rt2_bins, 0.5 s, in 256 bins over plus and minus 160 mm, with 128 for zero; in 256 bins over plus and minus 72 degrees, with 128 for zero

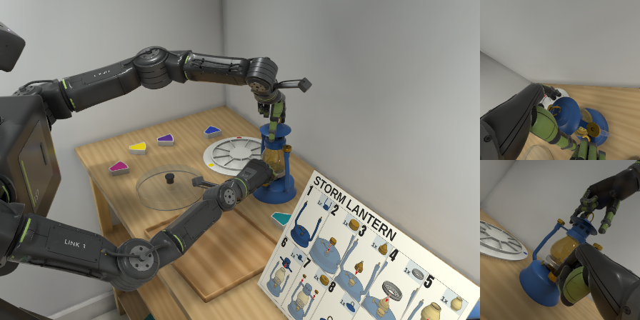R 620 215 68, 46 52 -71, 48 53 70, 0, tips 21 44 81, 17 49 125, 6 44 74, -10 40 66, -22 38 60. L 655 254 212, 0 0 -100, -32 -95 0, 95, tips 15 8 124, 24 -101 125, 6 -102 125, -10 -40 66, -22 -39 59. Base. Camera 482 -962 870, 5 85 -53, 100 -7 -2

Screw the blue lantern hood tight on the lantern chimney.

0 128 128 128 128 128 128 255 128 128 128 128 128 128 128 128 128 128 128 128 128 128 128 128 128 128 129 128 148 4 128 128 128 128 128 128 128 128 128 128 128 128 128 128 128 128 128 128
